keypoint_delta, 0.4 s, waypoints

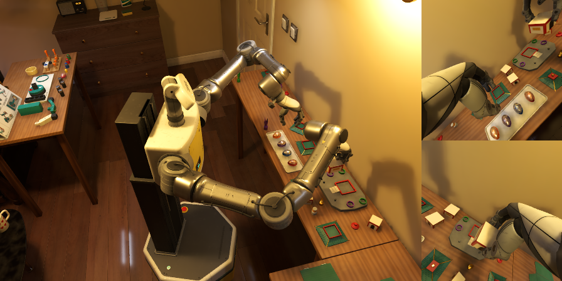R 424 999 913, 0 100 0, 98 0 20, 53, tips 13 16 134, 26 85 136, 7 85 135, -12 47 60. L 296 1004 1173, 0 100 0, -100 0 3, 40, tips 14 -23 134, 25 -79 135, 7 -79 135, -12 -79 131. Base. Camera 1995, -5 68 73, 100 8 0

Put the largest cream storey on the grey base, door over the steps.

R577608514515500503486499498t501521497i498490499m500490497r500499500 L500500500495500500504500500t500499500r500500500 B500500500
